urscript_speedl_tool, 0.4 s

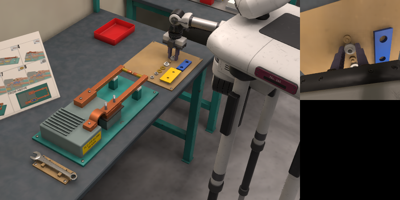R 170 1171 1783, 0 100 0, 84 0 -54, 27. Base. Camera 2044, 3 63 77, 100 -5 0

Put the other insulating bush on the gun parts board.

speedl(in_tool([0.001, 0.000, 0.009, 0.00, 0.00, 0.00]), a=5)
rq_move(163)
set_base([0.000, 0.000, 0.000])
